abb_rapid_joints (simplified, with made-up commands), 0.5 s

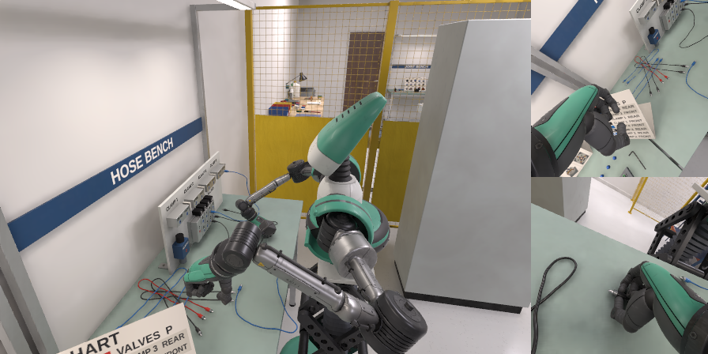R joints 63 54 -88 89 -88 102 50, 335 -314 -4, -3 -20 -98, -99 17 0, 0, tips 18 34 105, 19 56 107, 7 44 73, -10 40 65, -21 39 58. L joints 103 115 -68 111 114 -88 -23, 290 483 380, 0 0 -100, -91 42 0, 10, tips 17 -29 107, 18 -65 108, 6 -44 74, -10 -40 66, -21 -39 60. Torso joints 334. Base. Camera 77 950 886, 18 -90 -40, -98 -20 -1
T_ROB_R: MoveAbsJ [62.9,54.4,-87.6,89.5,-87.9,101.8,49.9], v10, fine, tool0;
T_ROB_R: g_MoveTo 0.5;
T_ROB_R: Set_thumb [17.6,34.5,105.4];
T_ROB_R: Set_index [18.8,56.3,106.8];
T_ROB_R: Set_middle [6.5,43.6,72.6];
T_ROB_R: Set_ring [-10.2,40.2,64.7];
T_ROB_R: Set_little [-21.4,39.1,58.3];
T_ROB_L: MoveAbsJ [103.5,114.5,-67.8,110.6,113.9,-87.9,-23.2], v10, fine, tool0;
T_ROB_L: g_MoveTo 9.9;
T_ROB_L: Set_thumb [17.4,-29.3,106.7];
T_ROB_L: Set_index [17.6,-64.9,107.9];
T_ROB_L: Set_middle [6.3,-43.6,74.3];
T_ROB_L: Set_ring [-9.8,-40.3,66.0];
T_ROB_L: Set_little [-21.3,-39.2,59.7];
Set_torso [334.1];
Set_base [0.0,0.0,0.0];

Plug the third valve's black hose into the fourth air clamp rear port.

T_ROB_R: MoveAbsJ [65.7,57.3,-85.6,94.4,-85.5,105.8,52.3], v80, fine, tool0;
T_ROB_R: g_MoveTo 0.3;
T_ROB_R: Set_thumb [19.8,54.1,94.4];
T_ROB_R: Set_index [22.4,39.9,95.9];
T_ROB_R: Set_middle [6.5,43.7,66.9];
T_ROB_R: Set_ring [-10.2,40.7,59.3];
T_ROB_R: Set_little [-20.7,40.0,54.4];
T_ROB_L: g_MoveTo 9.7;
T_ROB_L: Set_thumb [17.3,-29.1,106.0];
T_ROB_L: Set_index [17.1,-64.7,108.0];
T_ROB_L: Set_middle [6.2,-43.6,74.7];
T_ROB_L: Set_ring [-10.7,-40.2,66.2];
T_ROB_L: Set_little [-20.9,-39.8,59.4];
Set_base [0.2,0.0,0.0];
